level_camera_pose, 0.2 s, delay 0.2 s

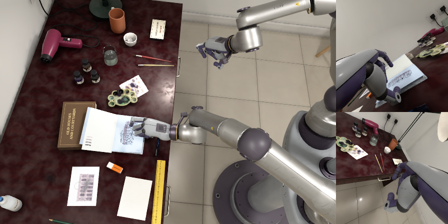R 233 935 709, 3 100 -3, -66 4 75, 17, tips 17 24 115, 26 79 114, 6 36 98, -11 31 88. L -54 1081 459, -65 76 7, 75 65 -8, 36, tips 18 -10 126, 26 -89 127, 6 -36 99, -11 -31 88. Camera 1121, 6 89 45, 100 -7 0
R558734427503600497434504575017t500500500i500500500m500500500r500500500 L486770365435576507575565492036t500500500i500500500m500500500r500500500

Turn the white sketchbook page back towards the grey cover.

R558734427503600497434504575016r500500499 L482760365434575507575566492035t500499500r500500499
